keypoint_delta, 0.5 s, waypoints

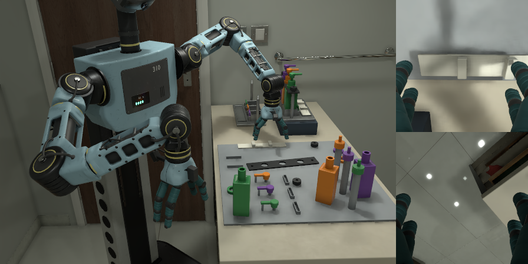R -63 533 718, 0 100 0, 65 0 76, 112, tips 19 -66 131, 19 66 131, -19 66 131, -19 -66 131. L 272 661 1352, 0 100 0, -100 0 1, 111, tips 18 63 131, 19 -64 131, -19 -64 131, -19 63 131. Base. Camera 720, -2 43 90, 100 4 0

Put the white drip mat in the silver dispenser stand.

R500500500 L472504497524500499477500499t500491501i500513502m500513501r500488502 B500500500
